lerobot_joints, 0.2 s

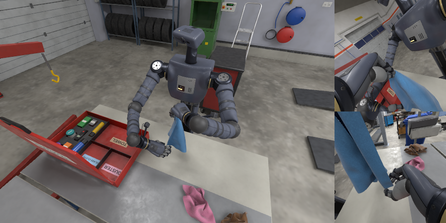R joints 54 13 -46 66 98 -92 -19, 489 11 188, -68 18 -71, 26 97 0, 27, tips 15 26 124, 21 69 125, 4 69 125, -13 69 122, -28 71 109. L joints 69 22 -38 82 131 -106 -55, 430 57 413, -34 -36 -87, 59 63 -50, 0, tips 13 -42 125, 22 -47 124, 3 -53 129, -13 -47 122, -27 -49 109. Torso joints 768. Base. Camera 1011 228 982, -69 -28 -67, -38 92 1
{"right_j1.pos": 54.3, "right_j2.pos": 13.0, "right_j3.pos": -45.6, "right_j4.pos": 65.5, "right_j5.pos": 98.5, "right_j6.pos": -92.2, "right_j7.pos": -18.8, "right_grip.pos": 28, "right_thumb_x.pos": 15.2, "right_thumb_y.pos": 26.5, "right_thumb_z.pos": 124.0, "right_index_x.pos": 21.1, "right_index_y.pos": 68.8, "right_index_z.pos": 125.3, "right_middle_x.pos": 4.0, "right_middle_y.pos": 68.8, "right_middle_z.pos": 125.2, "right_ring_x.pos": -12.6, "right_ring_y.pos": 68.9, "right_ring_z.pos": 121.5, "right_little_x.pos": -27.9, "right_little_y.pos": 70.5, "right_little_z.pos": 109.3, "left_j1.pos": 68.8, "left_j2.pos": 21.6, "left_j3.pos": -37.8, "left_j4.pos": 82.5, "left_j5.pos": 131.0, "left_j6.pos": -105.7, "left_j7.pos": -55.5, "left_grip.pos": 0, "left_thumb_x.pos": 13.4, "left_thumb_y.pos": -42.1, "left_thumb_z.pos": 125.3, "left_index_x.pos": 22.0, "left_index_y.pos": -46.6, "left_index_z.pos": 124.4, "left_middle_x.pos": 3.4, "left_middle_y.pos": -52.8, "left_middle_z.pos": 128.8, "left_ring_x.pos": -12.5, "left_ring_y.pos": -47.1, "left_ring_z.pos": 121.6, "left_little_x.pos": -27.5, "left_little_y.pos": -48.6, "left_little_z.pos": 109.4, "t1.pos": 767.8, "forward.pos": 0.0, "left.pos": 0.0, "turn_left.pos": 0.0}

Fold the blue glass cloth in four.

{"right_j1.pos": 54.2, "right_j2.pos": 13.0, "right_j3.pos": -45.6, "right_j4.pos": 65.7, "right_j5.pos": 98.4, "right_j6.pos": -92.1, "right_j7.pos": -18.7, "right_grip.pos": 23, "right_thumb_x.pos": 15.2, "right_thumb_y.pos": 28.5, "right_thumb_z.pos": 124.0, "right_index_x.pos": 21.1, "right_index_y.pos": 65.7, "right_index_z.pos": 125.3, "right_middle_x.pos": 3.9, "right_middle_y.pos": 66.1, "right_middle_z.pos": 125.2, "right_ring_x.pos": -12.6, "right_ring_y.pos": 65.2, "right_ring_z.pos": 121.5, "right_little_x.pos": -27.9, "right_little_y.pos": 67.6, "right_little_z.pos": 109.3, "left_j1.pos": 68.8, "left_j2.pos": 21.6, "left_j3.pos": -37.8, "left_j4.pos": 82.5, "left_j5.pos": 131.0, "left_j6.pos": -105.7, "left_j7.pos": -55.4, "left_grip.pos": 1, "left_thumb_x.pos": 17.0, "left_thumb_y.pos": -59.6, "left_thumb_z.pos": 119.2, "left_index_x.pos": 20.3, "left_index_y.pos": -39.5, "left_index_z.pos": 121.7, "left_middle_x.pos": 4.6, "left_middle_y.pos": -42.1, "left_middle_z.pos": 123.4, "left_ring_x.pos": -12.5, "left_ring_y.pos": -47.0, "left_ring_z.pos": 121.6, "left_little_x.pos": -27.4, "left_little_y.pos": -48.6, "left_little_z.pos": 109.4, "t1.pos": 767.8, "forward.pos": 0.0, "left.pos": 0.0, "turn_left.pos": 0.0}
